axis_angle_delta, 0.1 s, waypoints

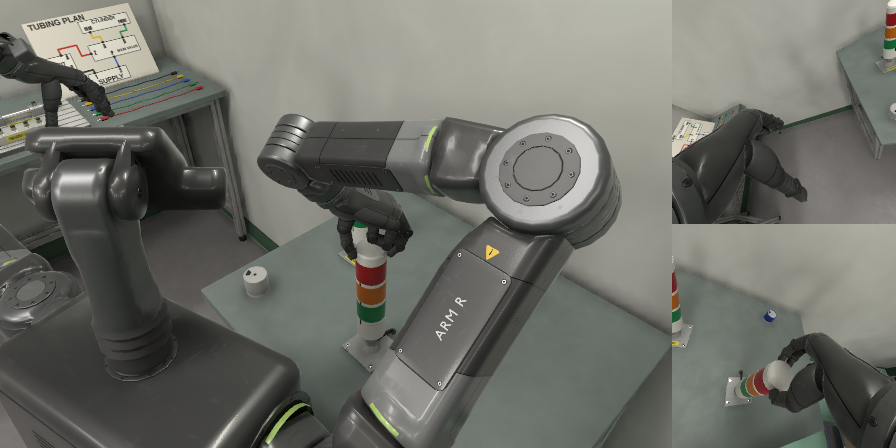R 379 -78 249, 0 0 -100, 67 -74 0, 43, tips 15 17 124, 24 76 125, 6 75 125, -10 42 56, -22 41 51. L 336 502 359, 0 0 -100, -100 0 0, 96, tips 15 12 123, 21 -106 124, 4 -106 125, -13 -107 122, -28 -104 102. Base. Camera -108 -324 732, 66 42 -62, 50 -86 -5

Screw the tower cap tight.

right position: 0.0 0.0 0.0; rotation: -0.02 -0.01 -1.00 28.8; gripper: 2.8; thumb: 0.1 1.3 -0.3; index: -0.1 -0.6 -0.1; middle: 0.0 -0.6 -0.2; ring: 0.0 0.0 0.0; little: 0.1 -0.2 0.2
left position: 0.0 0.0 0.0
base: 0.0 0.0 0.0
